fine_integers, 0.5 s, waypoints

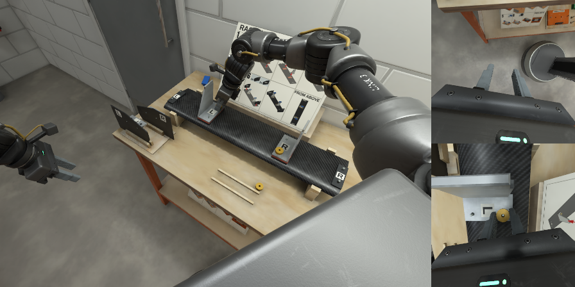R 689 -329 111, 26 22 -94, 65 -76 0, 27. L 580 214 148, 6 -33 -94, -98 -19 0, 40. Base. Head -26 52. Camera 117 -33 679, 55 -27 -79, -44 -90 0
68917,-32910,11130,-27969,-10409,-4855,2651,58011,21394,14792,22329,-18426,3893,4042,0,0,0,-4542,9077

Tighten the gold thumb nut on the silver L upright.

68963,-32863,11106,-29531,-6453,-5200,14,58054,21369,14768,22331,-18426,3888,4042,0,0,-3,-4535,9077
